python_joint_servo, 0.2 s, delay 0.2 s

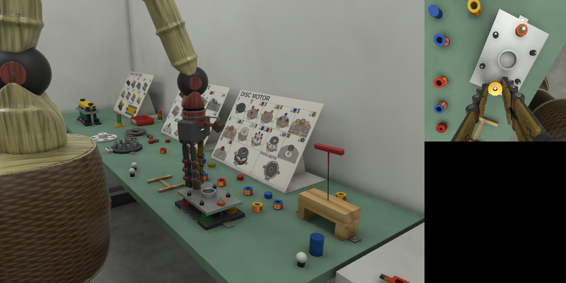R joints 13 6 44 109 0 21 -137, 436 -91 75, 1 0 -100, -82 -57 0, 28. Torso joints 260. Base. Camera 98 -934 449, 40 87 -28, 91 -42 -1
arm.servo_j([0.221, 0.105, 0.771, 1.895, -0.003, 0.360, -2.390])
arm.gripper.move(0.028)
torso.move(0.260)
base.move(0.000, 0.000, 0.000)

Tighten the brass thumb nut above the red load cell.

arm.servo_j([0.223, 0.104, 0.769, 1.900, 0.007, 0.355, -1.549])
arm.gripper.move(0.000)
